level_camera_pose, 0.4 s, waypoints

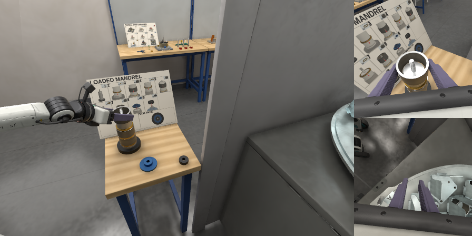R 516 285 135, -6 97 25, 51 -18 84, 29. L -232 402 574, 38 57 73, 88 0 -47, 77. Base. Camera 586, 0 59 81, 100 0 0
R629571284494597525551482584029 L442600393538557573588500453077 B500500500

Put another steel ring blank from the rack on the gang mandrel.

L442607393538557573588500453066
